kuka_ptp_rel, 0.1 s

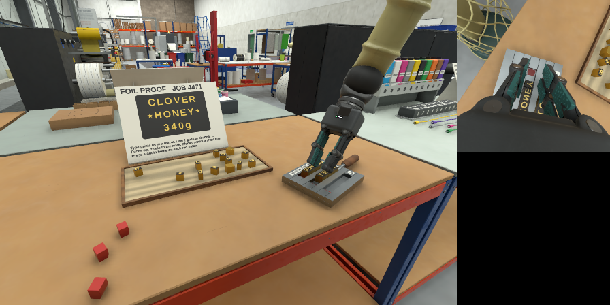R joints 148 35 -24 125 23 -33 30, 480 -399 941, -1 55 -84, 100 3 0, 29. Torso joints 706. Base. Camera 225 105 1210, 72 -55 -43, -61 -80 0

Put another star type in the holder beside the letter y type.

PTP_REL {A1 -0.75, A2 -0.97, A3 1.43, A4 -0.38, A5 -0.15, A6 -0.52, A7 0.28}
